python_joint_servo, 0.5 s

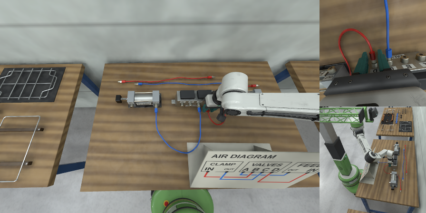R joints 61 82 -131 123 59 -63 72, 702 -57 912, -1 0 -100, -2 100 0, 30. Torso joints 581. Base. Head 0 69. Camera 498 195 1476, 36 0 -93, 0 -100 0
arm.servo_j([1.057, 1.429, -2.280, 2.154, 1.024, -1.093, 1.264])
arm.gripper.move(0.030)
torso.move(0.581)
base.move(0.000, 0.000, 0.000)
head.move(0.000, 1.201)

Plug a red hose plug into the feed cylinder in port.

arm.servo_j([1.081, 1.484, -2.225, 2.229, 1.085, -1.132, 1.288])
